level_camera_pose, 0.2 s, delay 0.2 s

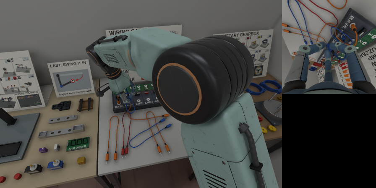R -58 463 426, 28 96 7, -10 -4 99, 11, tips 0 -19 147, 10 4 144, -11 3 144. Base. Camera 598, 0 72 70, 100 0 0
R485616356528596507490496599011t500500500i500500500m500500500 B500500500

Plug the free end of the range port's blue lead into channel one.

R473616377520589540500459591012t500500499i479499487m522500488
